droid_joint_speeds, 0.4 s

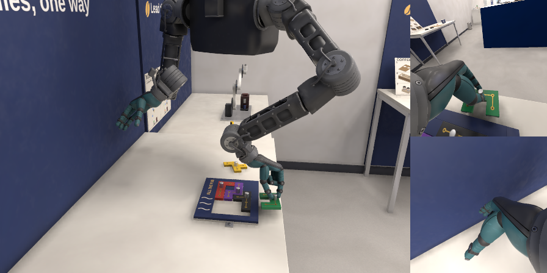R joints 3 11 -46 118 -40 -108 150, 438 -120 237, 74 8 -67, -11 -97 -24, 96, tips 15 -12 123, 21 106 124, 4 106 125, -13 107 122. L joints 43 53 -98 104 51 -100 -136, 271 367 57, 20 36 -91, 87 -50 0, 4, tips 15 -32 124, 16 -57 126, 6 -45 65, -10 -42 58. Torso joints 529. Base. Camera 1133 775 589, -73 -59 -34, -62 78 -1

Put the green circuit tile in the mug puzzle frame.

[0.00, 0.00, 0.00, 0.00, 0.00, 0.00, 0.00, 0.00, 0.000, 0.000, 0.000, 0.000, 0.000, 0.000, 0.000, 0.000, 0.000, 0.000, 0.000, 0.000, 0.01, -0.01, 0.16, -0.04, 0.26, -0.07, 0.17, 1.00, 0.000, 0.000, 0.000, 0.000, 0.000, 0.000, 0.000, 0.000, 0.000, 0.000, 0.000, 0.000, 0.000, 0.000, 0.000, 0.000]
